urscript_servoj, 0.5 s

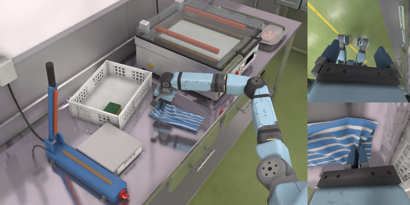R joints 51 105 -61 81 100 -75 -82, 366 -877 881, 12 -7 -99, 85 -50 13, 8. L joints 89 9 -64 86 87 -115 76, 575 -14 1031, 0 0 -100, 0 -100 0, 94. Torso joints 119. Camera 609 420 2071, -11 -74 -66, -99 15 1
servoj([0.8933, 1.8283, -1.0668, 1.4057, 1.7379, -1.3105, -1.4284]) # right
rq_move(234) # right
servoj([1.5481, 0.1561, -1.1241, 1.4992, 1.5124, -2.0114, 1.3250]) # left
rq_move(0) # left
set_torso([0.119])

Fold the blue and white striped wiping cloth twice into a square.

servoj([0.8889, 1.8183, -1.0646, 1.3623, 1.7424, -1.3207, -1.4080]) # right
rq_move(235) # right
